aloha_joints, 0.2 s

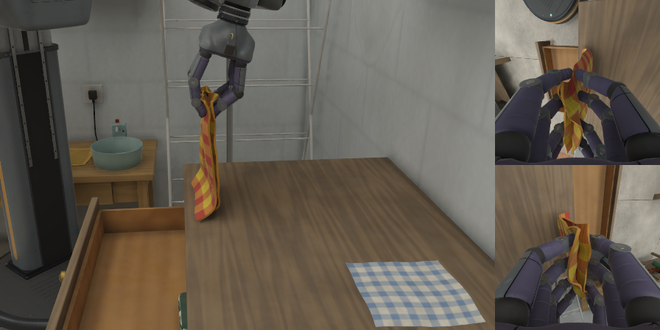R joints 86 -1 -81 17 -108 103 -28, 764 -88 1017, -18 -21 -96, -69 -67 28, 1, tips 22 -8 176, 22 12 177, -22 8 177, -22 -11 176. L joints 71 18 -66 56 -99 95 79, 689 -8 999, -16 -23 -96, 69 67 -28, 0, tips 22 3 176, 22 -16 177, -22 -12 177, -22 7 175. Torso joints 705. Camera 1467 -866 1314, -57 73 -38, 79 62 1
[1.240, 0.315, -1.144, 0.982, -1.723, 1.652, 1.378, 0.00, 0.022, 0.003, 0.176, 0.022, -0.016, 0.177, -0.022, -0.012, 0.177, -0.022, 0.007, 0.175, 1.503, -0.017, -1.419, 0.294, -1.880, 1.790, -0.486, 0.01, 0.022, -0.008, 0.176, 0.022, 0.012, 0.177, -0.022, 0.008, 0.177, -0.022, -0.011, 0.176, 0.705]

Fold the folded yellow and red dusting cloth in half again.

[1.247, 0.317, -1.147, 0.991, -1.727, 1.657, 1.386, 0.00, 0.022, -0.030, 0.153, 0.022, 0.034, 0.143, -0.022, 0.037, 0.142, -0.022, -0.038, 0.142, 1.504, 0.005, -1.415, 0.330, -1.874, 1.790, -0.472, 0.00, 0.022, 0.027, 0.153, 0.022, -0.040, 0.141, -0.022, -0.041, 0.140, -0.022, 0.036, 0.143, 0.705]
